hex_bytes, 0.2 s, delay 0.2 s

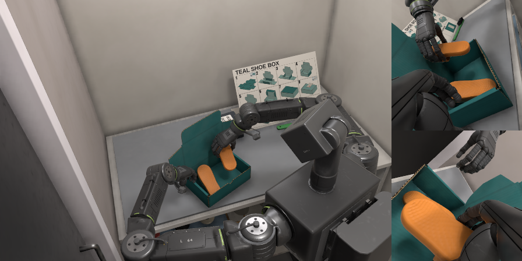R 24 1055 1033, -10 98 18, -90 -2 -43, 51, tips 13 9 104, 18 72 106, 4 72 105, -11 72 102, -24 73 91. L -121 1054 870, 5 100 7, -60 9 -80, 39, tips 12 -13 104, 17 -66 105, 3 -65 105, -10 -66 102, -23 -68 92. Base. Camera 1203, -6 67 74, 100 9 0

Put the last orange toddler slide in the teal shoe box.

8008008008008008008D67FF7D880A8028117F88008008008008008007F68137F880080080080080080083C800800800800800800800800800800800800800800800800800800
